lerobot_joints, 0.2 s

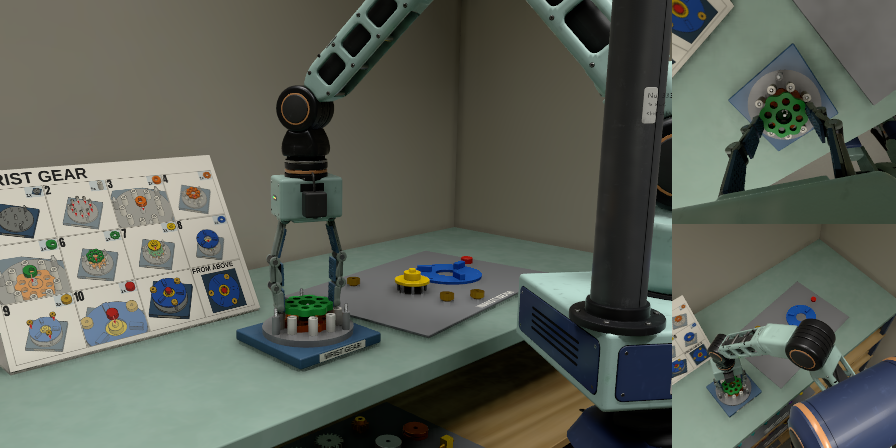R joints -52 34 6 102 -4 44 47, 308 412 78, 0 0 -100, 21 -98 0, 74. Torso joints 381. Base. Camera -691 492 386, 97 -12 -19, -12 -99 0
{"j1.pos": -51.5, "j2.pos": 34.1, "j3.pos": 5.8, "j4.pos": 101.9, "j5.pos": -4.5, "j6.pos": 44.3, "j7.pos": 47.4, "grip.pos": 53, "t1.pos": 381.2, "forward.pos": 0.0, "left.pos": 0.0, "turn_left.pos": 0.0}

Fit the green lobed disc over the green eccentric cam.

{"j1.pos": -51.6, "j2.pos": 34.2, "j3.pos": 5.8, "j4.pos": 101.9, "j5.pos": -4.5, "j6.pos": 44.1, "j7.pos": 47.5, "grip.pos": 49, "t1.pos": 381.2, "forward.pos": -0.2, "left.pos": 0.0, "turn_left.pos": 0.0}
